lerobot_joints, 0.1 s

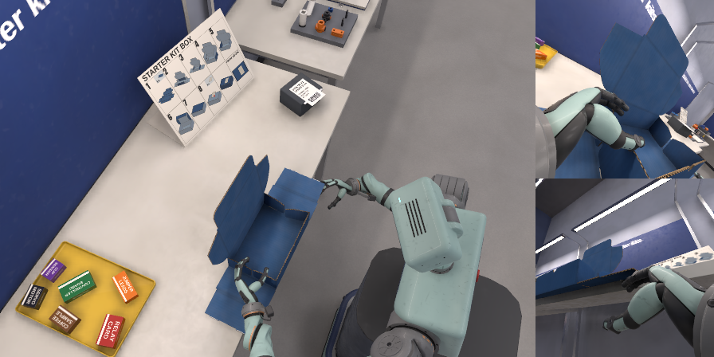R joints -1 10 21 94 153 -79 -40, 417 -261 746, 38 91 -13, 65 -17 74, 60, tips 13 3 104, 18 76 105, 3 76 105. L joints 65 74 -77 112 66 27 75, 524 101 879, -6 -99 -11, -99 7 -9, 49, tips 13 -8 105, 18 -69 105, 4 -70 106. Torso joints 144. Base. Camera 321 509 2137, 19 -47 -86, -92 -38 0
{"right_j1.pos": -0.6, "right_j2.pos": 10.4, "right_j3.pos": 21.2, "right_j4.pos": 93.8, "right_j5.pos": 152.8, "right_j6.pos": -79.2, "right_j7.pos": -40.2, "right_grip.pos": 75, "right_thumb_x.pos": 12.6, "right_thumb_y.pos": 2.8, "right_thumb_z.pos": 104.2, "right_index_x.pos": 17.5, "right_index_y.pos": 75.7, "right_index_z.pos": 105.4, "right_middle_x.pos": 3.5, "right_middle_y.pos": 75.8, "right_middle_z.pos": 105.2, "left_j1.pos": 65.4, "left_j2.pos": 73.8, "left_j3.pos": -77.0, "left_j4.pos": 112.0, "left_j5.pos": 66.4, "left_j6.pos": 26.6, "left_j7.pos": 74.5, "left_grip.pos": 61, "left_thumb_x.pos": 12.7, "left_thumb_y.pos": -7.6, "left_thumb_z.pos": 104.8, "left_index_x.pos": 17.7, "left_index_y.pos": -69.3, "left_index_z.pos": 105.4, "left_middle_x.pos": 3.5, "left_middle_y.pos": -70.1, "left_middle_z.pos": 105.9, "t1.pos": 143.5, "forward.pos": 0.0, "left.pos": 0.0, "turn_left.pos": 0.0}

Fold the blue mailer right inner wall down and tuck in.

{"right_j1.pos": 1.9, "right_j2.pos": 10.5, "right_j3.pos": 21.2, "right_j4.pos": 92.3, "right_j5.pos": 152.0, "right_j6.pos": -79.3, "right_j7.pos": -41.5, "right_grip.pos": 75, "right_thumb_x.pos": 12.6, "right_thumb_y.pos": 3.4, "right_thumb_z.pos": 104.2, "right_index_x.pos": 17.6, "right_index_y.pos": 75.6, "right_index_z.pos": 105.5, "right_middle_x.pos": 3.5, "right_middle_y.pos": 75.6, "right_middle_z.pos": 105.2, "left_j1.pos": 65.1, "left_j2.pos": 73.5, "left_j3.pos": -77.3, "left_j4.pos": 111.6, "left_j5.pos": 66.1, "left_j6.pos": 26.9, "left_j7.pos": 74.6, "left_grip.pos": 67, "left_thumb_x.pos": 5.7, "left_thumb_y.pos": -4.6, "left_thumb_z.pos": 103.8, "left_index_x.pos": 17.6, "left_index_y.pos": -69.0, "left_index_z.pos": 105.4, "left_middle_x.pos": 1.2, "left_middle_y.pos": -71.4, "left_middle_z.pos": 106.0, "t1.pos": 143.1, "forward.pos": 0.0, "left.pos": 0.0, "turn_left.pos": 0.0}
